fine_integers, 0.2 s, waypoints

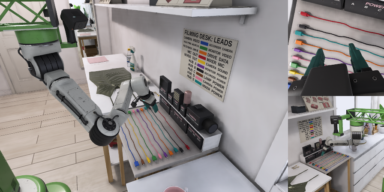R 832 34 909, 41 19 -89, 42 -91 1, 60. Base. Camera 473 -799 1492, 30 82 -48, 94 -35 -1
83155,3375,90894,-28963,-6415,-6932,5981,0,0,0

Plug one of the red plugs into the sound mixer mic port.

83780,6938,89975,-28059,-8519,-6746,5581,38,16,-8
